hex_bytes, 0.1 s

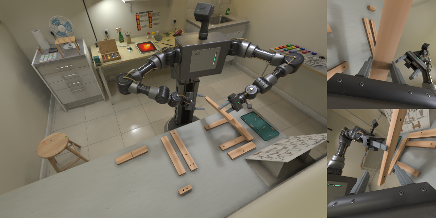R 244 669 689, 92 34 21, -10 71 -70, 70. L 369 714 653, -83 46 -32, -53 -82 20, 47. Base. Camera 975, -1 73 69, 100 2 0

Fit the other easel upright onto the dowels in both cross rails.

7BF84D7817107587665CA7F675F8849247C67A3A95800800800
